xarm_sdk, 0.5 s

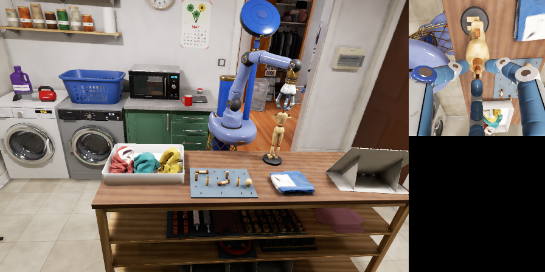R 388 219 386, 0 -4 -100, 80 -60 3, 26, tips 0 -21 146, 19 11 146, -18 10 146. Base. Camera 1718 -512 860, -88 17 -44, 15 99 7
arm.set_servo_cartesian([387.5, 219.1, 386.3, 178.4, 1.9, 53.1])
arm.set_gripper_position(157)
arm.move_thumb(0.0, -20.7, 146.0)
arm.move_index(18.5, 10.6, 146.2)
arm.move_middle(-18.5, 10.4, 146.1)
base.move(0.0, 0.0, 0.0)

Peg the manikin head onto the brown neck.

arm.set_servo_cartesian([417.1, 189.6, 419.7, 178.6, 1.9, 49.9])
arm.set_gripper_position(304)
arm.move_thumb(0.0, -33.4, 146.2)
arm.move_index(28.9, 16.9, 146.3)
arm.move_middle(-28.9, 16.7, 146.2)
base.move(0.2, 0.0, 0.0)
